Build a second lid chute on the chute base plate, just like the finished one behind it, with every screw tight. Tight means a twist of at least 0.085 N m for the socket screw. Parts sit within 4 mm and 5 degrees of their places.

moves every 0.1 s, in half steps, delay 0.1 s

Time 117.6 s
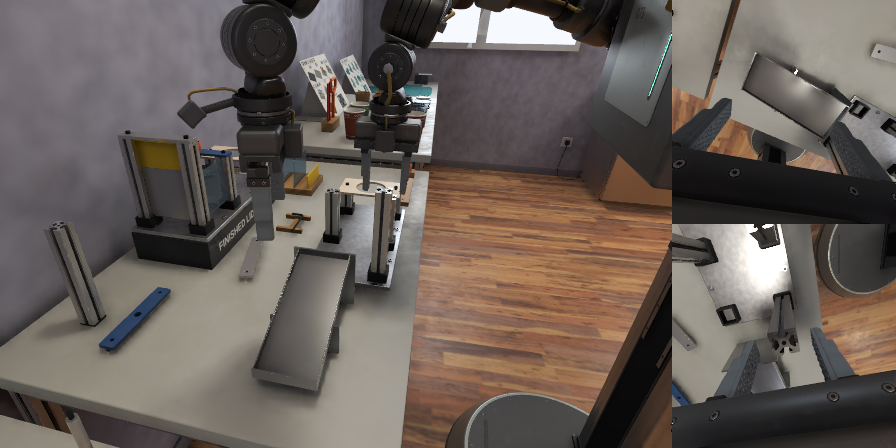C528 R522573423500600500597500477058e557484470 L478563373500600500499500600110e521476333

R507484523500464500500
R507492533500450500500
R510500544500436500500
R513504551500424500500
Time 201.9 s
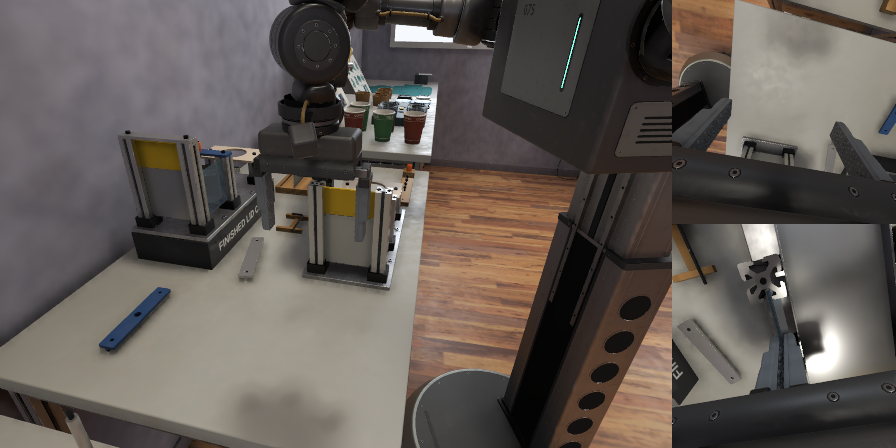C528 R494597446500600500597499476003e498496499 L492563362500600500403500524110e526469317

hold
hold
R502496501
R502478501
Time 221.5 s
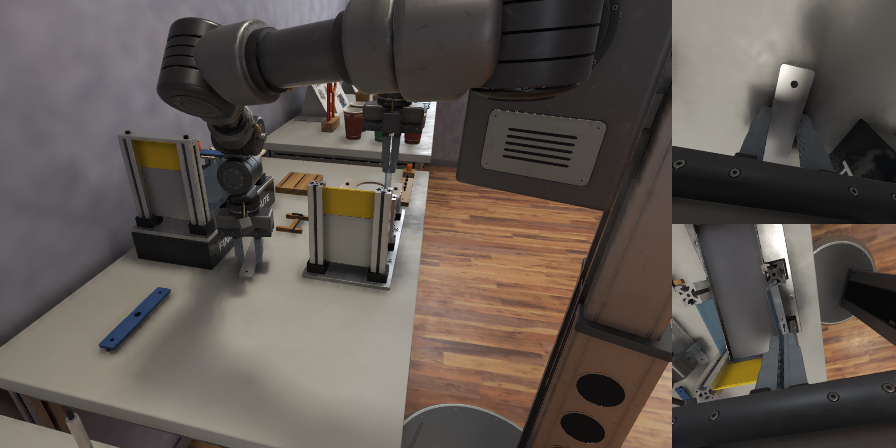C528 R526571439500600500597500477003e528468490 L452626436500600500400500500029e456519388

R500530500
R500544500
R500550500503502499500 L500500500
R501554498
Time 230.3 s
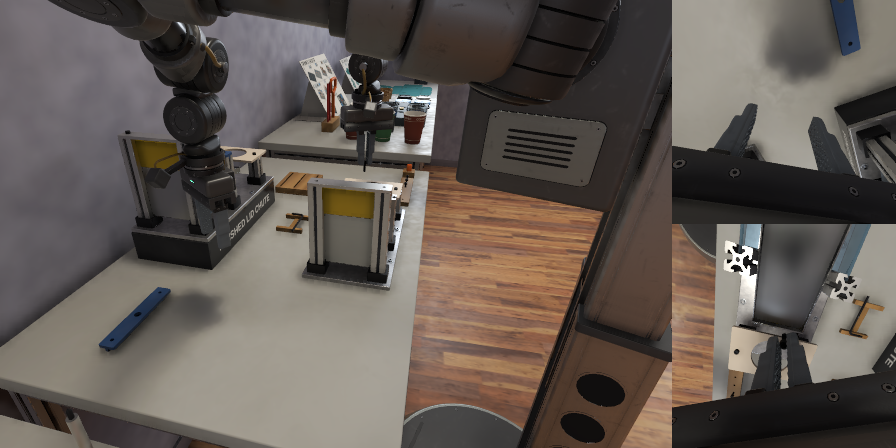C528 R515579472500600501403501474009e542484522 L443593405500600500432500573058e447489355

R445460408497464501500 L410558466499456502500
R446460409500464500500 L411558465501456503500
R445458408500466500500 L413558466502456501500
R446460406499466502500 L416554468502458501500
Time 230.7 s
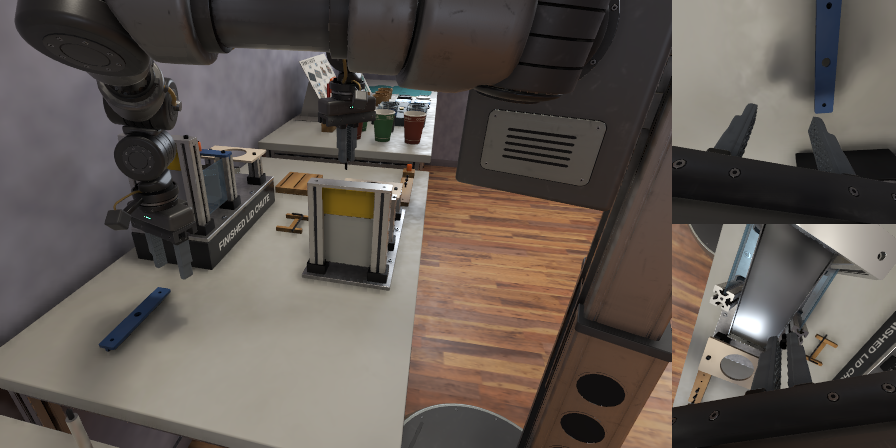C528 R504570453501600500413501451009e531477504 L424606397500600500412500548058e446500352

R446464409499466502500 L427546473501464503500e501556510
R452472420500468500500 L444536481501472503500
R461480435500474500500 L463526488500482500500
R474494455499482502500 L482514495500490500500
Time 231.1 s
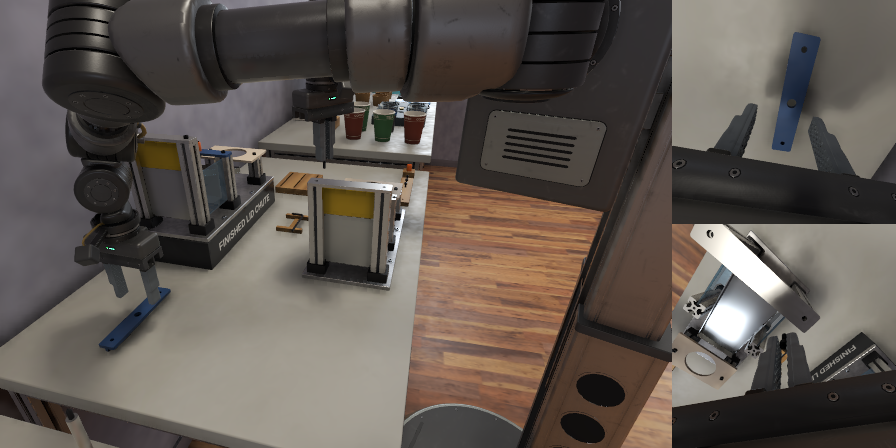C528 R493564435501600500427501432009e524472485 L410615392500600500403500525058e446511353

R486506474499490502500 L493506500
R495512490 L499500502
hold
hold
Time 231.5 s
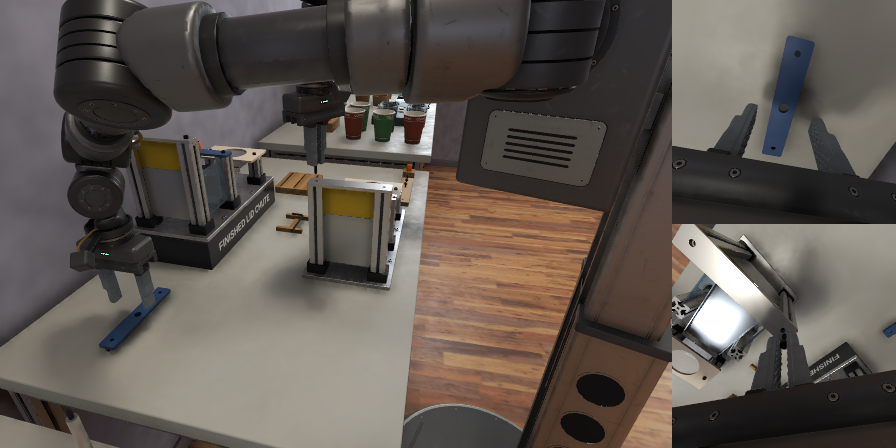C528 R490565430500600500431500427009e522473478 L409616391500600500403500523058e446514355

hold
R502502501500490500500 L501512503
R502506501500478500500 L502524504
R502510501500470500500 L502536504
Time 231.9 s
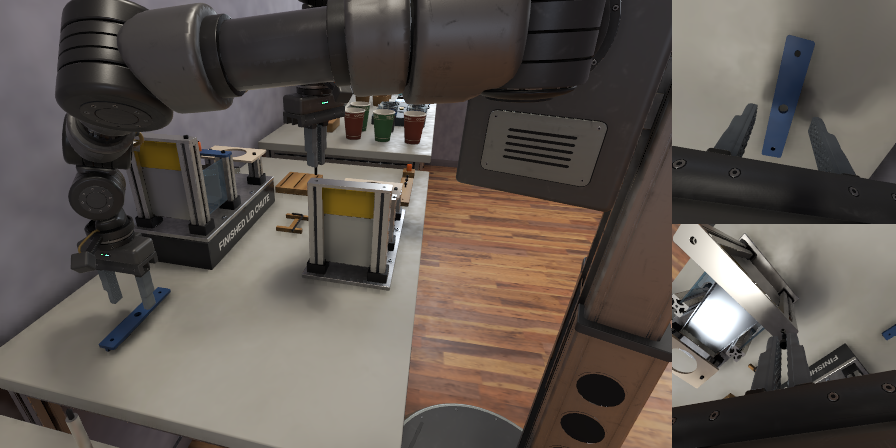C528 R490565430500600500435500424009e522473478 L409618392500600500403500523058e446514355

R502510501500468500500 L499538502501500503500
R502508501500470500500 L500536500
R502506501500476500500 L500524500500500500460
R502510501 L502512501500500500460
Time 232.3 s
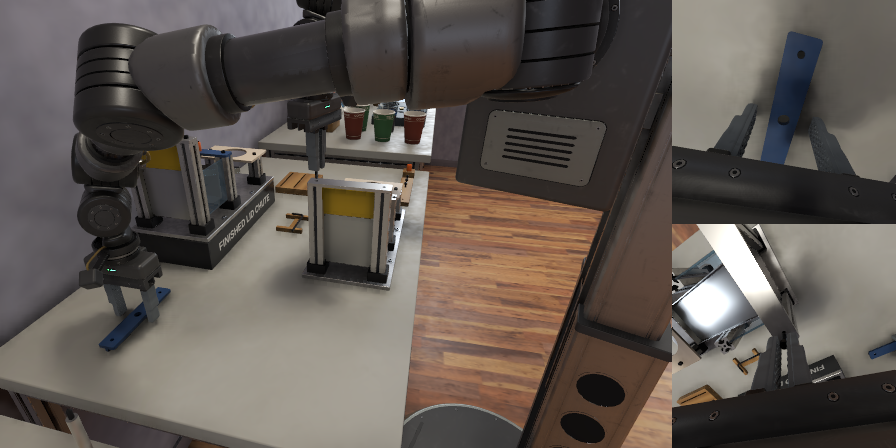C528 R490567430500600500453500412009e522473478 L409625392500600500403500523058e447520357

R502514501 L500504500500500500460
R502516501 L500500500500500500462
R500514500
R500508500
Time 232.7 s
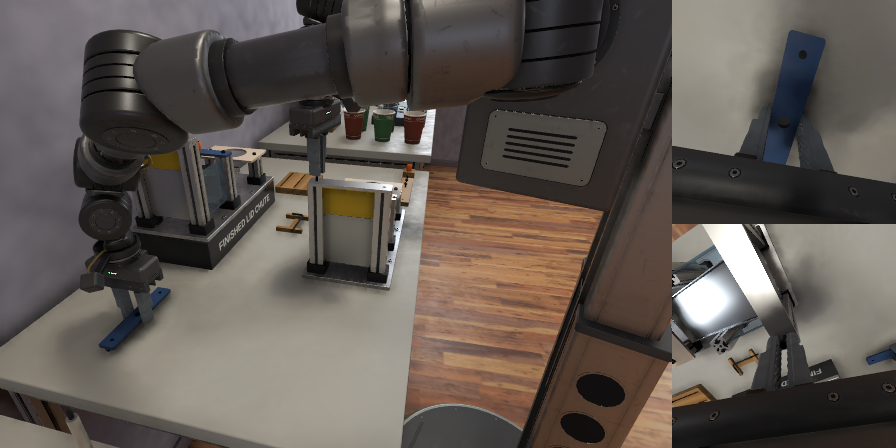C528 R491570430500600500455500411009e521474478 L409626392500600500403500523029e448521358

hold
hold
R500506500
R500512500
hold
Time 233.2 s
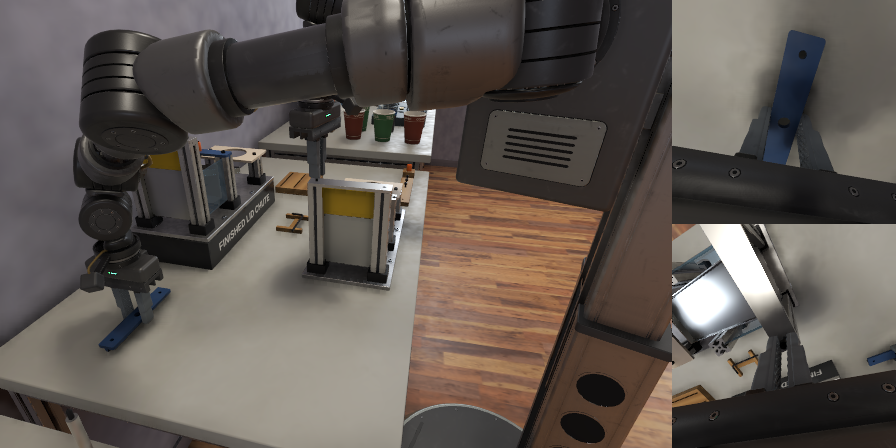C528 R490571430500600500455500411009e521475478 L409626392500600500403500523029e448521358

hold
hold
hold
R500500500499498502517
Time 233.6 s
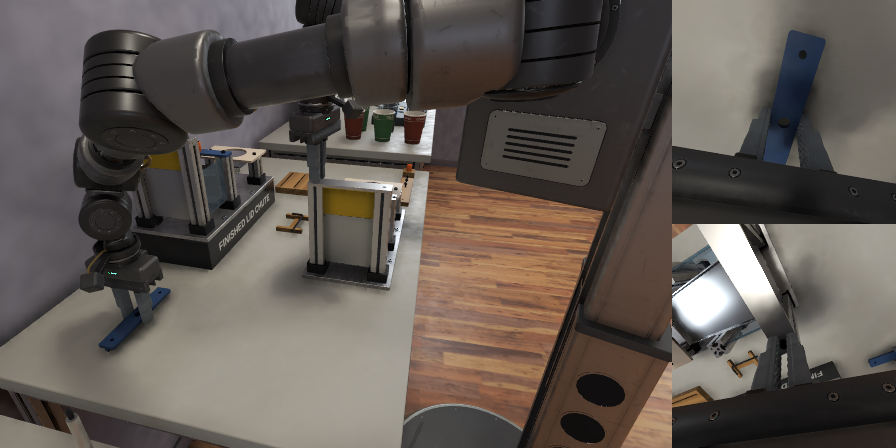C528 R490572430500600500455500411009e520476477 L409626392500600500403500523029e448521358

hold
R500500500500500500500
hold
hold
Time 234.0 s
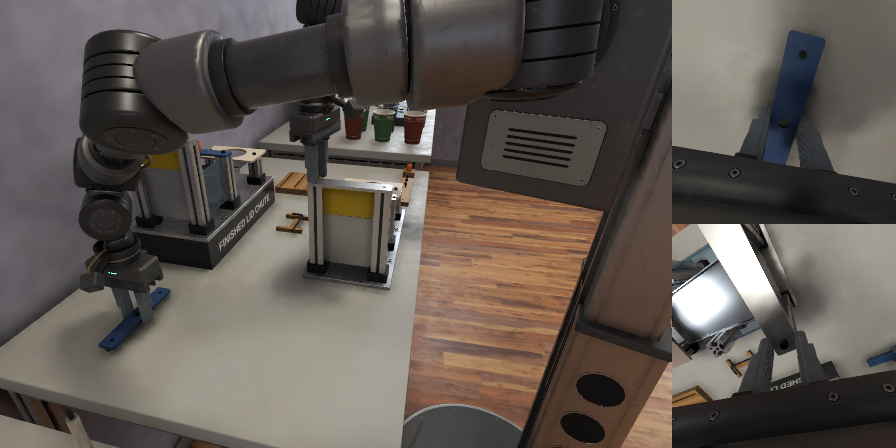C528 R490572430500600500456500410026e520476478 L409626392500600500403500523029e448521358

hold
R502496501 L502496501
R502480501 L502480501
R502466504 L505458503500502500500
R509468513500506500500 L517432511500508500500
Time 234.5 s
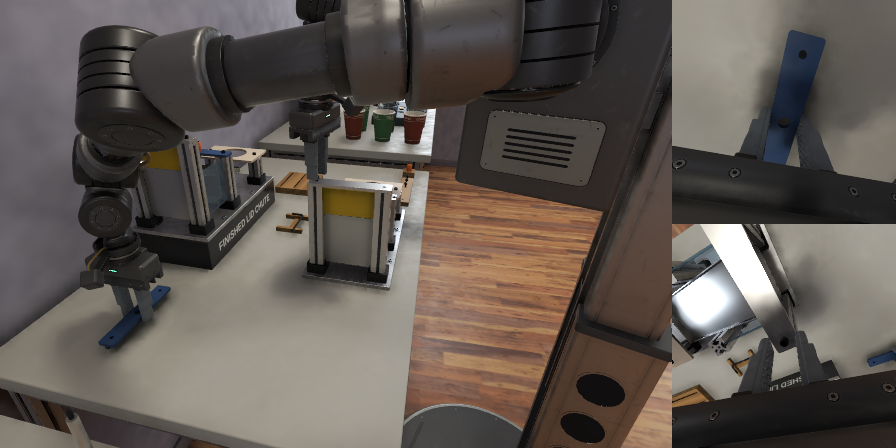C528 R490570431500600500456500410026e521475478 L409624392500600500403500523029e447520358

R517482525500512500500 L537418521500516500500
R529500544500522500500 L556414535500524500500
R536516563500530500500e510504533 L571424545500530500500e497436493
R544530580498536499500e524518582 L577432551498532499500
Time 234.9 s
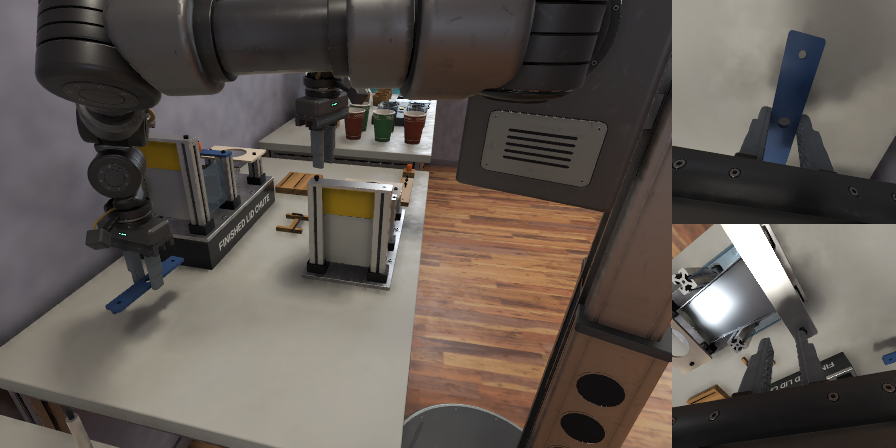C528 R494567437500600500446500416026e523472483 L417608397499600500406499535029e446508352

R550534589497540501500e530532598 L579434550499534497500
R554540594499544502500 L581434551499534497500
R554540591500544500500 L579432550500534500500
R552540590501542498500 L579434550500534500500
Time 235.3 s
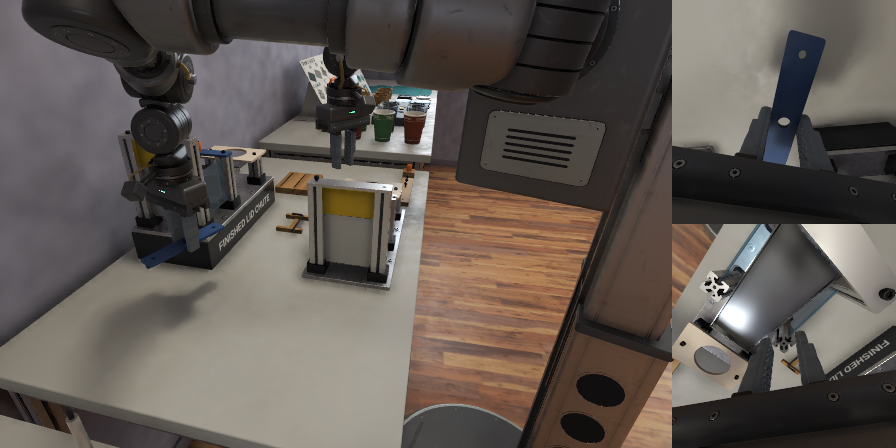C528 R504575455499600500424499435026e529477501 L433594407499600500417499556029e446497354

R552540590501542498500 L579434550499534497500
R552540590500542500500 L579434550499534497500e514450545
R553540593500544500500 L579434550498534499500e518446547
R554540594500544500500 L579436550500532500500e521448549
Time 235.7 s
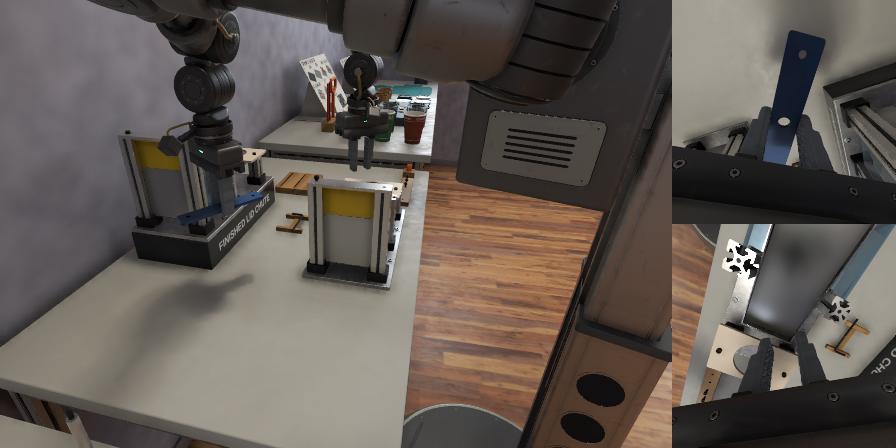C528 R515583474500600500408500462026e540484519 L449580417500600500434499575029e448487360

R554538591500542500500 L574440547500530500500
R552538590500542500500 L561450539500526500500
R552540590501544498500e578526559 L551462532499522497500
R550540589501544498500 L547478530499522497500
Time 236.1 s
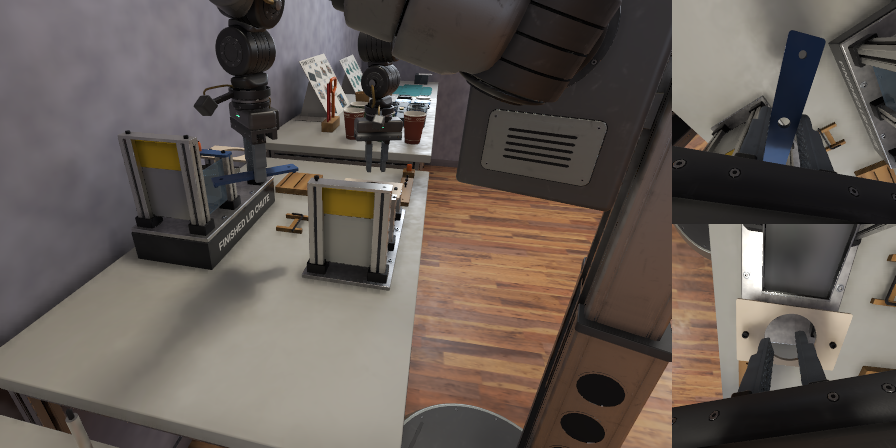C528 R526591493500600499400500492026e555491534 L464569426499600500450499587029e452478370

R550540589502542501500 L552488533500524500500
R554540591502542501500 L568496543500528500500
R554540591500542500500 L583498553500534500500
R554542591500544500500 L588504556500536500500
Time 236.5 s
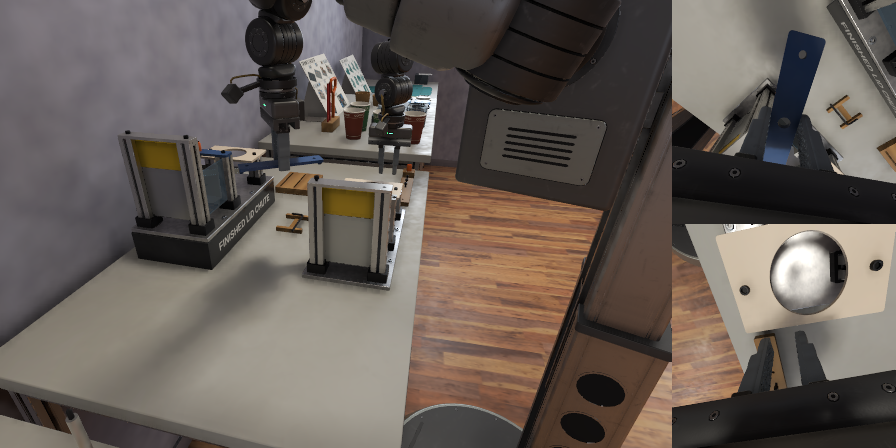C528 R537600511500600500403500523026e573497545 L476567434500600500467500594029e456475379

R551544592500542500500e592542527 L581508551500534500500
R550542589502542501500 L562512540501528498500
R550540586503542499500 L550516529501522498500
R544536576501538498500 L548528528501522498500e528512549
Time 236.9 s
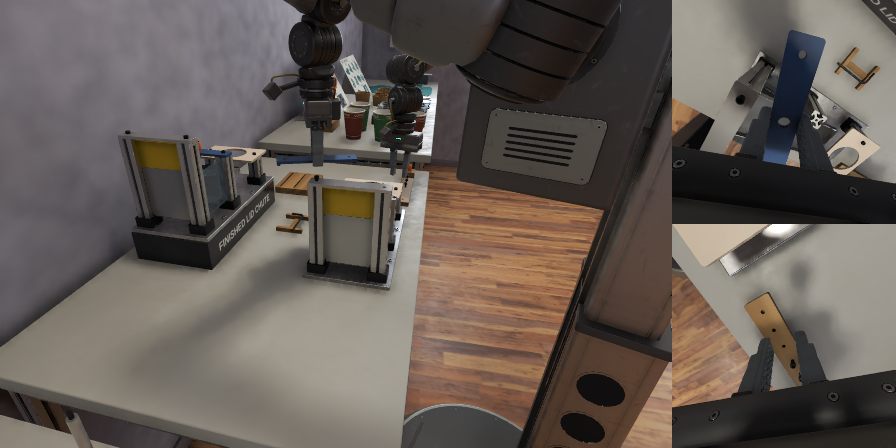C528 R548609530500600500414500551026e592505551 L491569444500600500489500599029e463476393

R537530564500530500500 L555540533500524500500
R527522548502522501500 L564552541500528500500
R519516533502514501500 L573560549500530500500
R509508515500508500500 L569556544500528500500
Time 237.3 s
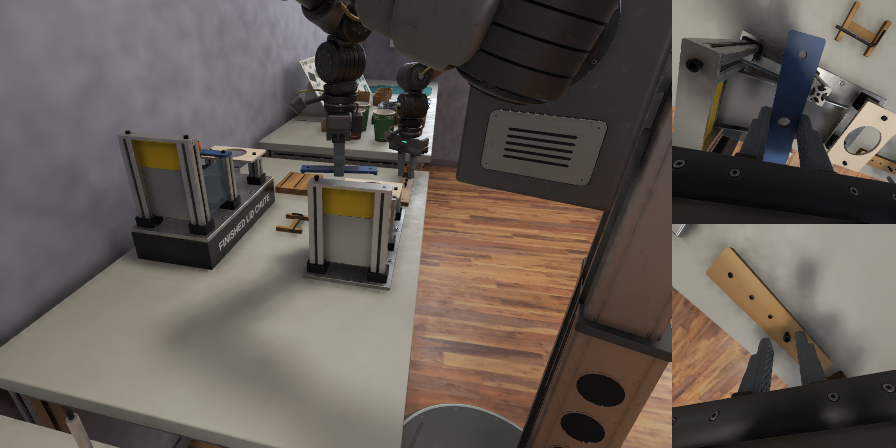C528 R555615543500600500426500568026e602509552 L503578452500600500508500600029e470480405

L556550535502524501500
L537538521502518501500
L520530510
L508516503501504498500
